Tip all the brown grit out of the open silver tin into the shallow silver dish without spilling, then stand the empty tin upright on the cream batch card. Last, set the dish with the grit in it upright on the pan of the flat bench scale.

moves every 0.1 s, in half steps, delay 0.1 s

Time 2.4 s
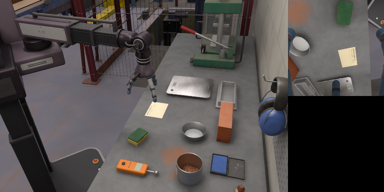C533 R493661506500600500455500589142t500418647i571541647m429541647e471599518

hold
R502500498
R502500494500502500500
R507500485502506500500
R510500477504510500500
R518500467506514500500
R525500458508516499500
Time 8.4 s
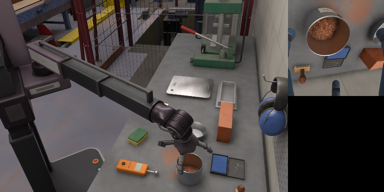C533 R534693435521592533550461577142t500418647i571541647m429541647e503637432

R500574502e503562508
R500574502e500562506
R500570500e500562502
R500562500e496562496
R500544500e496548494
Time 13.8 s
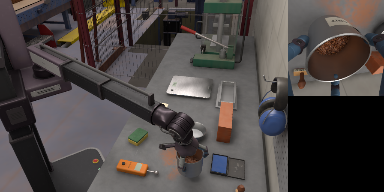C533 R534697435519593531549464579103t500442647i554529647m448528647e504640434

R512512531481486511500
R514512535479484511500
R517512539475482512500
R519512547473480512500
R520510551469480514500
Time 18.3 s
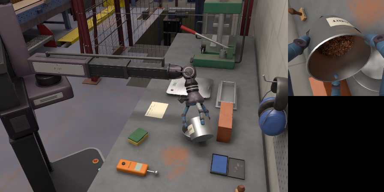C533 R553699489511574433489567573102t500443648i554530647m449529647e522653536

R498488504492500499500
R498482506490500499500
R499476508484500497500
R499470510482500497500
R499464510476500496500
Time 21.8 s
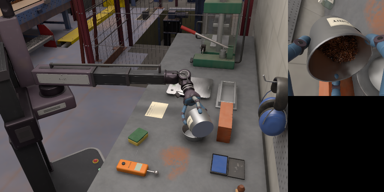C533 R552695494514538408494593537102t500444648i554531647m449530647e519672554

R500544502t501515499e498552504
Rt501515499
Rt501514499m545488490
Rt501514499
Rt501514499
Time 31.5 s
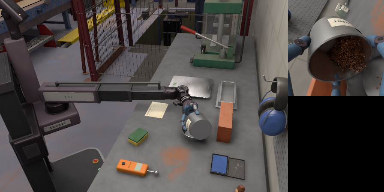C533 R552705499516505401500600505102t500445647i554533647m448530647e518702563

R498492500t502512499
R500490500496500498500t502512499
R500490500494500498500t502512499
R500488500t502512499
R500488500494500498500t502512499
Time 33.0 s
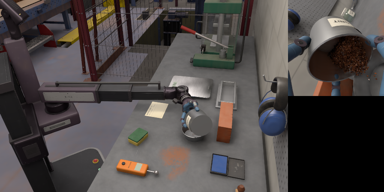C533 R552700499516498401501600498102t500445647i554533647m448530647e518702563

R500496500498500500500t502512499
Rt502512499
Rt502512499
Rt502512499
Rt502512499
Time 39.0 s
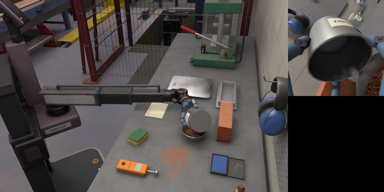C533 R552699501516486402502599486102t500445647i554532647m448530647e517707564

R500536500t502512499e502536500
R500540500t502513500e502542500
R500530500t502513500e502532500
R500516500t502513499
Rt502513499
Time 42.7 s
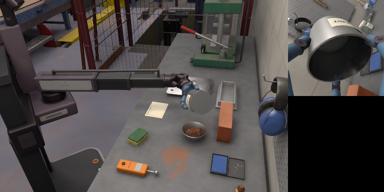C533 R552672501516485402503599485102t500445647i554532647m448530647e517681564

R500432500t502513499e500438500
R500432500t502513499e500438500
R500432500t502513499e500438500
R500430502t502513499e500438500
R500432502t502513499e500438500
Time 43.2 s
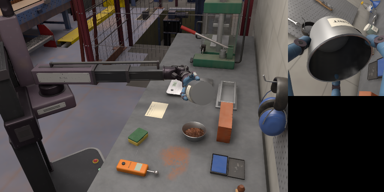C533 R552659501516484402503599485102t500445647i554532647m448530647e517669564

R500432500t502513499e500438500
R500432500t502513499e500438500
R500432500t502513499e500438500
R500434500t502513499e500438500
R500432500t502513499e500438500
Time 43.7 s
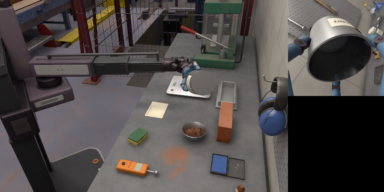C533 R552646501516484402503599485102t500445647i554532647m448530647e517656564

R500432500t502513499e500438500
R500434500t502513499e500438500
R500438500t502513499e500438500
R500446500t502513499e500440502
R500456500t502513499e500450502
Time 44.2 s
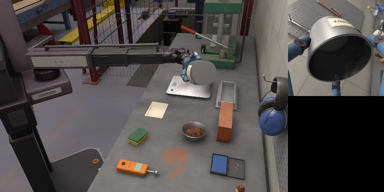C533 R552634501516485402503599485102t500445647i554532647m448530647e518644564

R500468500t502513499e500464500
Rt502513499e500480500
R500490500t502513499
Rt502513499
Rt502513499
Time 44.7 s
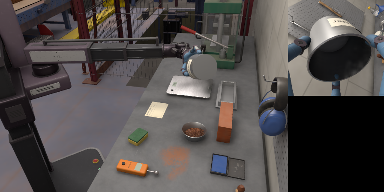C533 R552628501516486402502599486102t500445647i554532647m448530647e518637564

Rt502513499
Rt502513499
Rt502513499
Rt502513499
R496506502504500500500t502513499
R490516507508500501500t502513499
R485534515516500503500t502513499
R479550521524500504500t502513499
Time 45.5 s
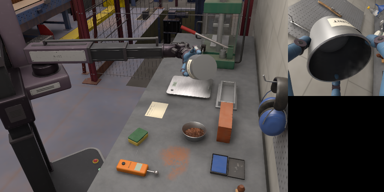C533 R552629501516487402502599488102t500445647i554532647m448530647e517637564

R476566530532500506500t502513499
R472578534538500505500t502513499
R471586538543500507500t502513499
R467588540545500507500t502513499
R465590539545500507500t502513499
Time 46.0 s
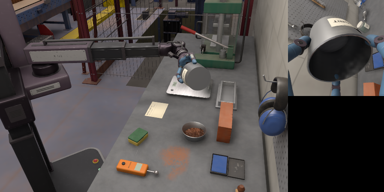C533 R547642507516509402499600509102t500445647i554532647m448530647e512637569

R465590539545500507500t502513499
R465588539545500507500t502513499
R464586537545500509500t502513499
R464584537545500509500t502513499
R466582536545500509500t502513499
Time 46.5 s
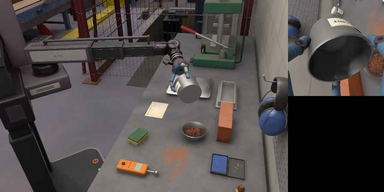C533 R540660514515538409494592538102t500445647i554532647m448530647e506637572

R467578538547500507500t502513499
R465576541547500507500t502513499
R465572539545500507500t502513499
R466568536545500507500t502513499
R466564536545500507500t502513499
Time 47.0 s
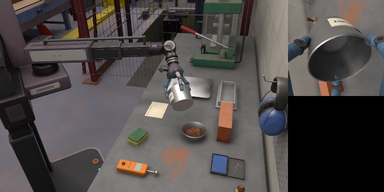C533 R533676522512565425490576564102t500445647i554532647m448530647e501636571

R467560538545500507500t502513499
R465554541545500507500t502513499
R465550541545500507500t502513499
R463546543545500509500t502513499
R463540545545500509500t502513499
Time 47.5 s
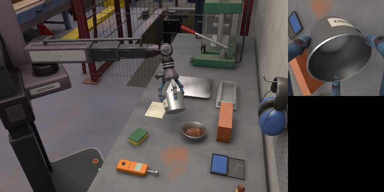C533 R526689531509585448487553584102t500445647i554532647m448530647e496636566

R463536547545500509500t502513499
R465530549545500507500t502513499
R465524547545500507500t502513499
R463520549545500507500t502513499
R463514551545500507500t502513499
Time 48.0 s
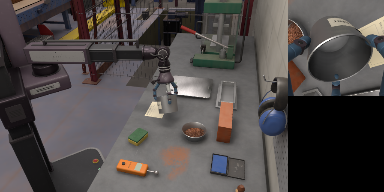C533 R519696541504597475485525596102t500445647i554532647m448530647e492636560

R464508553545500507500t502513499
R463502551545500507500t502513499
R465496550545500507500t502513499
R465492550543500507500t502513499
R467488548541500507500t502513499
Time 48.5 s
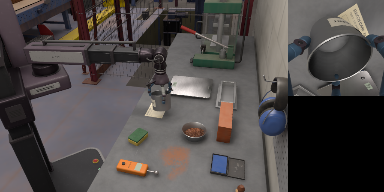C533 R512698552499600506485494599102t500445647i554532647m448530647e487636553

R473486544534500506500t502513499
R478486536528500506500t502513499
R484490523520500503500t502513499
Rt502513499
Rt502513499
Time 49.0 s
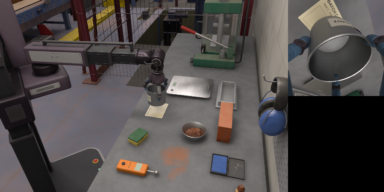C533 R506695560496596528485472595102t500445647i554532647m448530647e485636549

Rt502513499
Rt502513499
Rt502513499
Rt502513499
Rt502513499
Rt502513499
Rt502513499
R500502500t502513499
R500504500t502513499
R500506500t502513499
R500506500t502513499
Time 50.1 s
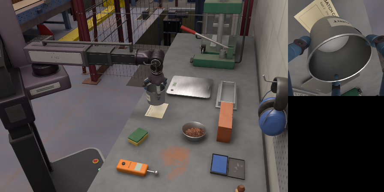C533 R506695561496595530485470594102t500445647i554532647m448530647e484637549

R500506500t502513499
R500506500t502513499
R500508500t502513499
R500510500t502513499
R500510500t502513499
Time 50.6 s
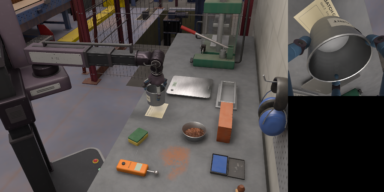C533 R506697561496595530485470594102t500445647i554532647m448530647e484638549

R500510500t502513499
R500510500t502513499
R500512500t502513499
R500512500t502513499
R500514500t502513499
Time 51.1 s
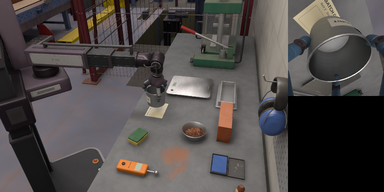C533 R506699561496595530485470594102t500445647i554532647m448530647e484640549

R500514500t502513499
R500514500t502513499
R500514500t502513499
R500514500t502513499
R500514500t502513499
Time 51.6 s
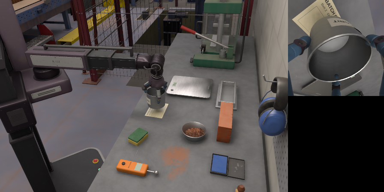C533 R506701561496595530485470594102t500445647i554532647m448530647e484643549

R500514500t502513499
R500514500t502513500m543488492
R500514500t502513500
R500514500t502513499
R500514500t502513499
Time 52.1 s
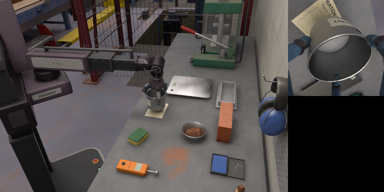C533 R506704561496595530485470594102t500445648i554532647m448530647e484646549

R500514500t502513499
R500514500t502513499
R500514500t502513499
R500514500t502513499i454483491
R500512500t502513499
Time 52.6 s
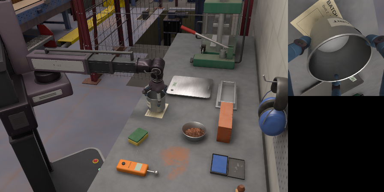C533 R506707561496595530485470594102t500445647i554532647m448530647e484648549

R500512500t502513499
R500510502t502513499
R500510502t502513499
R500510500t502513499
R500510500t502513499
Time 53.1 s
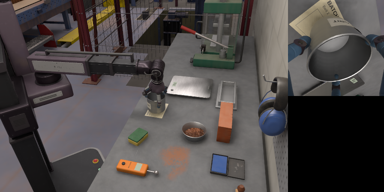C533 R506709561496595530485470594102t500444647i554532647m448530647e484651549

R500508500t502513499
R500506500t502513499i453484491
R500506500t502513499
R500506500t502513499
Rt502513499
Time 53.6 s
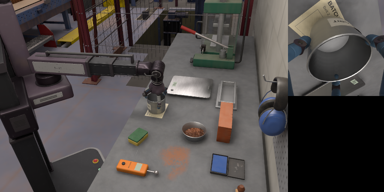C533 R506711561496595530485470594102t500445647i554532647m448530647e484652549

R500498500t502513500
Rt502513500
Rt502513500
Rt502513499
Rt502513499
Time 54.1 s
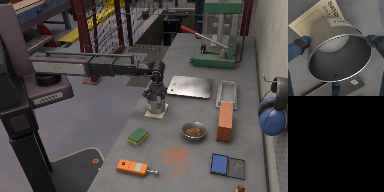C533 R506711561496595530485470594102t500445648i553533647m448530647e484652549

Rt501508500i472488498m527492498
R500500500t500501500i495498500m505499500
Rt500499500i500501500m499500500
Rt500499500i500501500m499501500
Rt500498500i501501500m499501500
Rt500497500i501501500m499501500
Rt500490500i506503500m494504500
Rt500485499i512506500m489507500
Rt500484500i513507500m486509500
Rt500487500m489507500
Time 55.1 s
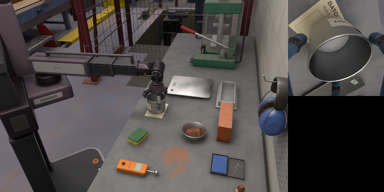C533 R506711561496595530485470594122t500434648i562537647m440534647e484652549

hold
Rt500494499
Rt500497499
hold
hold
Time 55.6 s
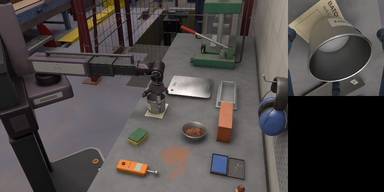C533 R506711561496595530485470594142t500418647i571542646m429541647e484652549

hold
R500498500
R500486500e500486500
R500468500e500470500
R500448500e500454498
R500434500e502444496
R500428500e502440494
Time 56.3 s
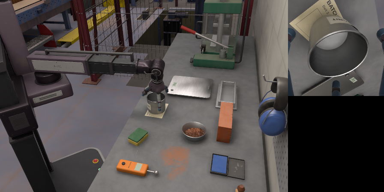C533 R506707561496595530485469594142t500418647i571542646m429541647e484649549

R500428500e502438496
R500436500e500438500
R500452500e500450504
hold
hold
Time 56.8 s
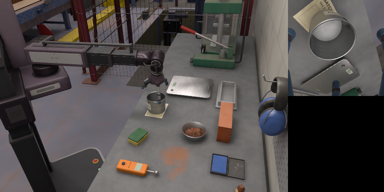C533 R506695561496595531485469594142t500418647i571542646m429541647e484637548

hold
hold
R504500496
R507500491498500500500
R515500481
R522502472496500498500
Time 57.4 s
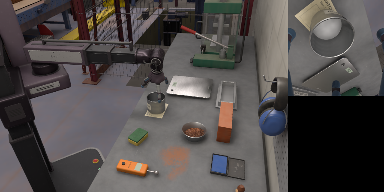C533 R506694561496595530485470594142t500418647i571542646m429541647e484635548

R531502460494500498500
R539504449492500499500
R548504439490500499500
R553506430490500499500
R561506422488500499500
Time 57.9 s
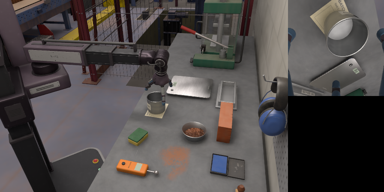C533 R512694553496596526485474595142t500418647i571542646m429541647e490635543

R564506415488500497500
R570506413486500497500
R572506409486500497500
R574504407486500497500
R574504407486500497500
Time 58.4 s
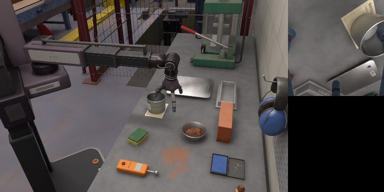C533 R525696536498598518485482597142t500418647i571542646m429541647e503635533

R574504409486500497500
R572502409486500497500
R568502413486500499500
R565502419486500499500
R557502426488500499500
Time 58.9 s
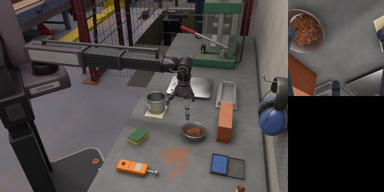C533 R539696517499600509484491598142t500418647i571542646m429541647e516635521

R550502434490500499500
R540502443492500499500
R533500454492500499500
R526500466
R519500479496500498500
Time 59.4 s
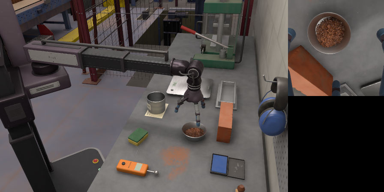C533 R549697504500600502484498599142t500418647i571542646m429541647e526635512

R509500487
hold
hold
hold
hold
R502502500
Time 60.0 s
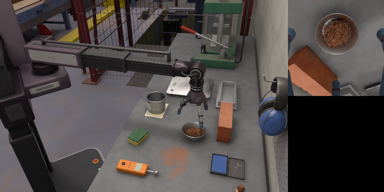C533 R551697501501600500484500599142t500418647i571542646m429541647e528635511

R500514500e502514502
R500530500e500530502
R500550500e500546502
R500566500e500556502
R500574500e500560502
R500574502e500562502
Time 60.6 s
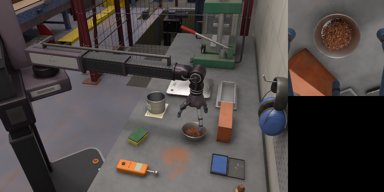C533 R551703501501600500484500599142t500418647i571542646m429541647e528641511

R500576502e500562502
R500574500e500562502
R500574500e500562500
R500570500e500562500
R500558500e500558500
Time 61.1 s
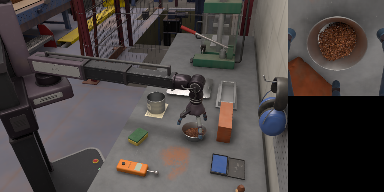C533 R551715501501600500484500599142t500418647i571542646m429541647e528653511

R500540500e500540500
hold
hold
hold
hold
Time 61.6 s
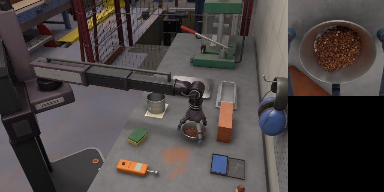C533 R551723501501600500484500599142t500418647i571542646m429541647e528661511

Rt500505500i496497500m504498500
R500500498t500511500i491494500m509495500
Rt500512500i490493500m510494500
Rt500510500i490494500m509494500
Rt500507500i490494500m509495500
Rt500505500i490494500m509495500
Rt500505500i501501500m509495500
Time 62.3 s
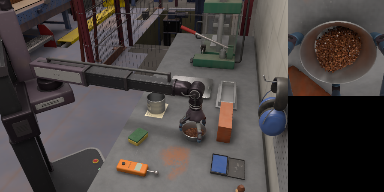C533 R551723501501600500484500599117t500433647i557533647m442533647e528661510

Rt500499500i499500500m499500500
Rt500501501i490495501m507496501
Rt500508502i479488500m514491501
Rt500514502i476485500m521488500
Ri478486499
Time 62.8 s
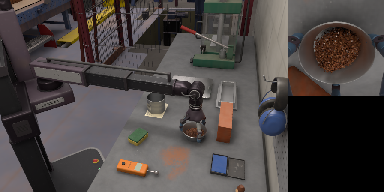C533 R551723501501600500484500599111t500434647i554531647m446531647e528661510

Rt500514501
Ri479486499
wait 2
R500494500
R500482500e500482502
R498464500e500466502
R498446500i480485499e500452502
R498436502e500442502
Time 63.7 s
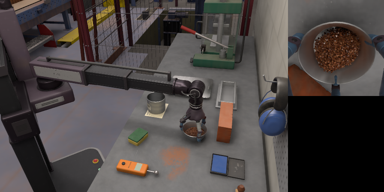C533 R551720501501600500484500599110t500435647i554531647m446530647e528659510

R500438500e500440500
R500452500e500452500
hold
R500488500
hold
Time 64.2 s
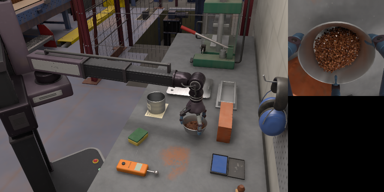C533 R551710501501600500484500599110t500434647i554531647m446530647e527649510

hold
R500498502
R500498506i480484499
R501498512
R501500518
R504500524
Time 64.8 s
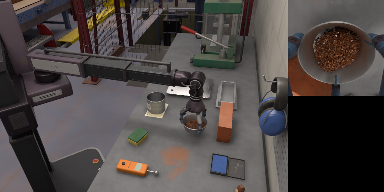C533 R551710502501600500484500599110t500434647i554530647m447530647e528648511

R504500530
R505500538
R503498544
R503498550
R504500558
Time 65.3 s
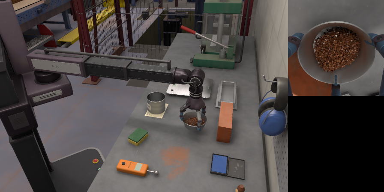C533 R552710509501600500484500599110t500434647i554530647m447530647e528648516

R507500566
R509500570
R509500574
R509498580t500513501i480484499m518489499
R510498584
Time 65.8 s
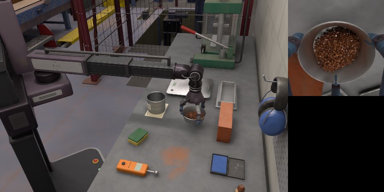C533 R553710522501600500484500599110t500434647i554530647m447530647e529648528

R508498590
R508500592
R509500596
R511500597
R513500601t501514502m516490500
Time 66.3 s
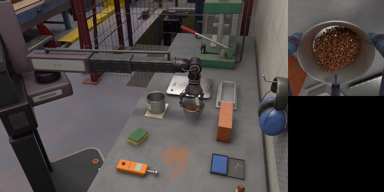C533 R555710540501600500484500599110t500433647i555529647m447529647e530648543

R513500601
R513500603
R513500605t501516501i480485499
R513500605
R513500605
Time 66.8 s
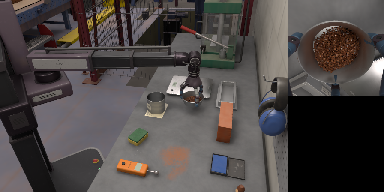C533 R558710560501600500484500599110t500433647i555529647m447529647e533648561

R511500601t501514502m516489500
R511500597
R509500598
R509500596
R509500596
